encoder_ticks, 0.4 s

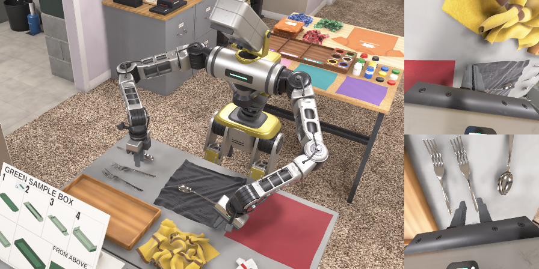R joints 71 49 -81 98 -103 86 -52, 454 -232 887, 0 0 -100, -98 -19 0, 26. L joints 63 35 -72 66 92 -72 23, 536 169 841, -1 -42 -91, -1 -91 42, 2. Torso joints 432. Base. Camera 1433 566 1952, -71 -38 -59, -50 86 5
2854,2607,1124,3166,874,3027,1455,26,2763,2446,1228,2798,3100,1231,2311,2,432,0,0,2048

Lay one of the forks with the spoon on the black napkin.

2824,2632,1115,3137,860,2984,1389,26,2763,2447,1228,2799,3100,1231,2311,0,432,0,0,2048
